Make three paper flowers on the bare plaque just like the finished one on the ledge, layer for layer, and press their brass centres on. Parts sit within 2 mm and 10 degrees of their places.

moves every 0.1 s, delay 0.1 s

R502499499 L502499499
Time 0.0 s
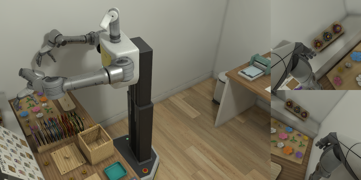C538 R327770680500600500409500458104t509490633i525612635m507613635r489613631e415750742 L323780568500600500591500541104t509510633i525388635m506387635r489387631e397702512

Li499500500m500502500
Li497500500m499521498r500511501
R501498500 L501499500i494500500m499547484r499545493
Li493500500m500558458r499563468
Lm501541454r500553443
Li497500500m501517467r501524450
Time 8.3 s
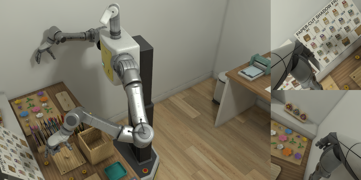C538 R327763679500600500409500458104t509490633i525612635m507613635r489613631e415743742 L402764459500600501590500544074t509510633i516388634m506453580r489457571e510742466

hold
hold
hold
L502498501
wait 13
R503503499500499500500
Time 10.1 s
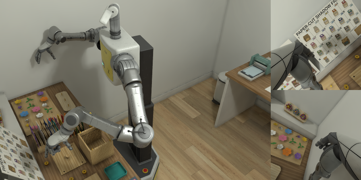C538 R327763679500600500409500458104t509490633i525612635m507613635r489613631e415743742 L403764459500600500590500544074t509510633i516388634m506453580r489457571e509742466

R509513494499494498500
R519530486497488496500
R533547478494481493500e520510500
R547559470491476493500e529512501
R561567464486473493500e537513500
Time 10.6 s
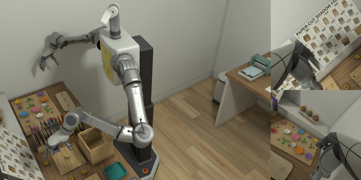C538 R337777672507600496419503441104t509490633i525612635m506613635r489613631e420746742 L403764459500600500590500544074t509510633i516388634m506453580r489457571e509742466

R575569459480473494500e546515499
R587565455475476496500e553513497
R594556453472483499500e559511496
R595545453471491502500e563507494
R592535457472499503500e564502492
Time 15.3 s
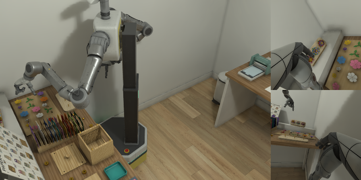C538 R422823715466578448413453488104t509490633i525612635m506613635r489613631e522745780 L322764577501600500600499499074t509510633i516388634m506453580r489457571e420741535

hold
hold
hold
hold
hold
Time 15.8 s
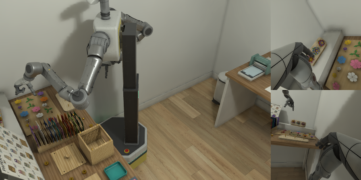C538 R422823715466578448413453488104t509490633i525612635m506613635r489613631e522745780 L322764577500600500600500499074t509510633i516388634m506453580r489457571e420741535

hold
hold
hold
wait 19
L497502507500502500500t500497501i500505502
L493506514500503500500t501494501i500508501
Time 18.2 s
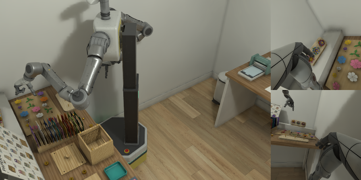C538 R422823715466578448413453488104t509490633i525612635m506613635r489613631e522745780 L322764577500600500600500499074t509510633i516388634m506453580r489457571e420741535

L487512523500504500500t501491501i500511501
L483517531500504500500t502490500i500508499
L480522538500505500500t502491500
L479525543500505501500t502491499i500505499
L477528544500505501500t502491495i500507496
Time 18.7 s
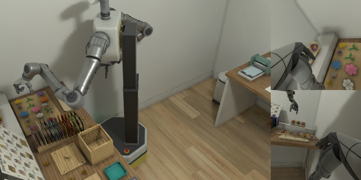C538 R422823715466578448413453488104t509490633i525612635m506613635r489613631e522745780 L313772591501600500600499491053t511496634i516402635m506453580r489457571e410747541

L477529543500505501500t502490492i500510493
L478528542500505501500t503490490i500510491
L480527541500505501500t502490492i500510492
L479528540500505501500t502490496i501510495
L478531538500505501500i501510498
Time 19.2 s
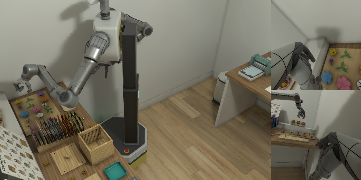C538 R422823715466578448413453488104t509490633i525612635m506613635r489613631e522745780 L301787612501600500598499483028t515480623i516418625m506453580r489457571e396758556

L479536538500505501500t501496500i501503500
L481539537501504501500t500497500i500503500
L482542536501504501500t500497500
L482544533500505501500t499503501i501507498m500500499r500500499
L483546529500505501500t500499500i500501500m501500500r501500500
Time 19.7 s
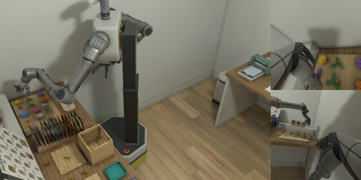C538 R422823715466578448413453488104t509490633i525612635m506613635r489613631e522745780 L290807631501600500597499475018t516473622i517425624m506453580r489457571e387766573

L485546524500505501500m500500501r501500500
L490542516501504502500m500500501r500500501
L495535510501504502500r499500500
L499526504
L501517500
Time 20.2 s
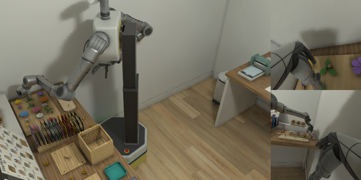C538 R422823715466578448413453488104t509490633i525612635m506613635r489613631e522745780 L284828641500600500594500466017t516473623i517426624m507453580r489457572e383771587

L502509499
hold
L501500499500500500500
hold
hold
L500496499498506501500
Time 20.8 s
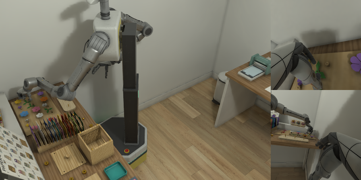C538 R422823715466578448413453488104t509490633i525612635m506613635r489613631e522745780 L284831641500600500594500466017t516473623i517426624m507453580r489457571e384772588

L500493499497512502500
L498491495496517503500
L496491491496519503500
L494494488496520503500
L494497487496519502500
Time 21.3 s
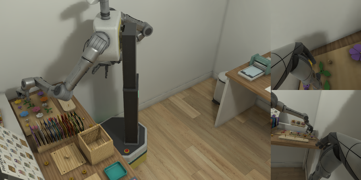C538 R422823715466578448413453488104t509490633i525612635m506613635r489613631e523745780 L283828638495600494583501444017t516473623i517426624m507453580r489457571e380767583

L496501489497513502500
L497503493498508501500
hold
hold
L501499500
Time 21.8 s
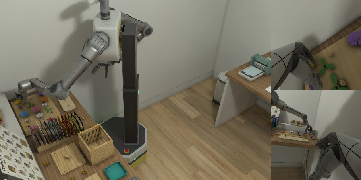C538 R422823715466578448413453488104t509490633i525612635m506613635r489613631e523745780 L281829634492599491572500431017t516473623i517426624m507453580r489457571e376761579

hold
hold
hold
L501499501
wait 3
L501504500t501496500i501503500
L501509500500501500500t501495499i501505499m500500499r500500499
L501512500t500499500i500501500m500499500r501500500
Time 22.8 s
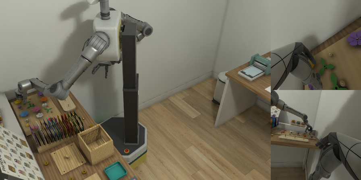C538 R422823715466578448413453488104t509490633i525612635m506613635r489613631e523745780 L281830634492599491572500431016t516472623i518427624m507453580r489457571e376761579

L500511500t500498499i500502499
L500510500t500499500i500500501m500500501r500500501
L500508500t500499500
L501504500
L501501500
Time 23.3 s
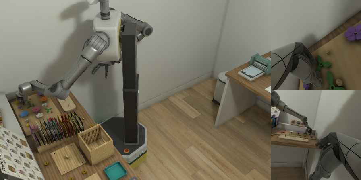C538 R422823715466578448413453488104t509490633i525612635m506613635r489613631e523745780 L280836634492599491572499430012t517469622i518429624m507453580r489457572e376762582

hold
hold
Lt500497500i500504500
Lt501496500i500505500
Lt501495500i501505500
Lt501495500i501505500
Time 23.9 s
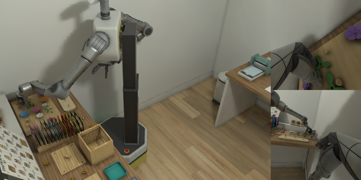C538 R422823715466578448413453488104t509490633i525612635m506613635r489613631e523745780 L280836635492599491572500430008t517467622i518432624m507453580r489457572e376762582

Lt501496500i501505500
Lt501496500i500505500
Lt500498499i500502499m500500499r500500499
Lt500496498i500503498m500500497r500500497
Lm500500496
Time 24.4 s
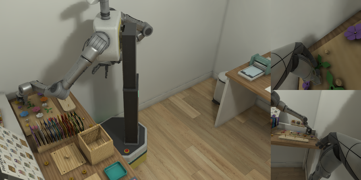C538 R422823715466578448413453488104t509490633i525612635m506613635r489613631e523745780 L280836635492599491572500430001t518462623i519436624m507453580r489457572e376762582

L501499500t500495499i500504499r500500497
L501497500t500496499m500500497r500500497
L502496500i500503499m500500497r500500497
L501494500t500497499r500499498
L501492500
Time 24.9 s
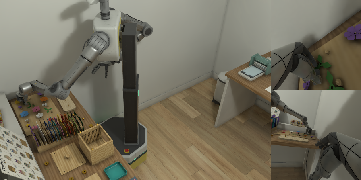C538 R422823715466578448413453488104t509490633i525612635m506613635r489613631e522745780 L281836635492599491572500430000t518462622i519437624m507453575r489457567e376762582

L500492499
L501495499
hold
hold
hold
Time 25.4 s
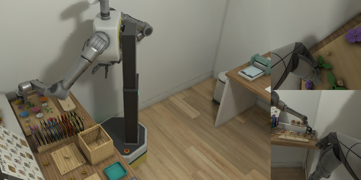C538 R422823715466578448413453488104t509490633i525612635m506613635r489613631e523745780 L281833634492599491572500430000t518461622i519438623m507453574r489456566e376762581

L502492500500501500500
L505484500501502500500e498491489
L516478498501505499500
L530478496501508497500
L544482494502509497500
L553487494502509496500
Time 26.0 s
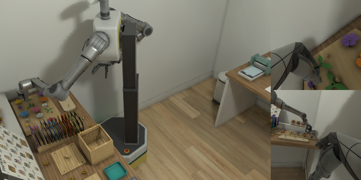C538 R422823715466578448413453488104t509490633i525612635m506613635r489613631e523745780 L287826634493599492567499426000t518461622i519438623m507453574r489456566e378758573

L557493494502509496500
L556497494502509496500t500497499i500503499r500500499
L557499493502510496500t500497499m500499499
L558498492502510496500t500497499m500499498r500499499
L557498492502510496500r500499499
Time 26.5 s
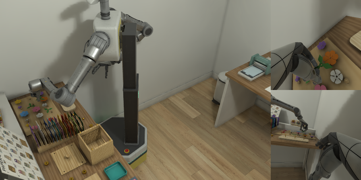C538 R422823715466578448413453488104t509490633i525612635m506613635r489613631e523745780 L314823631496600496554499416000t518461622i519438623m507453574r489456565e393755555

L556499493501509495500
L556500492501509495500
L558501491502509496500
L559502491502510496500
L558503494502510496500
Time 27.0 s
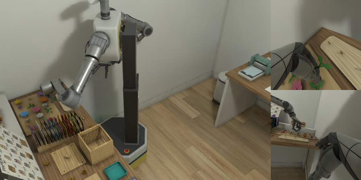C538 R422823715466578448413453488104t509490633i525612635m506613635r489613631e522745780 L342822627502600498540498408000t518461622i519438623m507452572r489455564e407748543

L550504495501509496500
L540507496501508496500
L523509497501505497500
L509510499
L501507500i500502499
